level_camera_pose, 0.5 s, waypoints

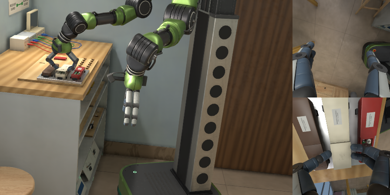R -325 570 1907, 8 99 7, 100 -7 -6, 42, tips 0 -30 129, 12 28 130, -12 29 130. L -10 516 1302, -7 99 -10, -14 9 99, 126, tips 0 75 145, 12 -74 147, -12 -74 147. Base. Camera 1413, 3 33 94, 100 -10 0
R419642727508599507600493494042t500500500i500500500m500500500 L497629576493599490486509599126t500500500i500500500m500500500 B500500500

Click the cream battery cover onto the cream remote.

R419643727509599512599492494040t500501499m500498500
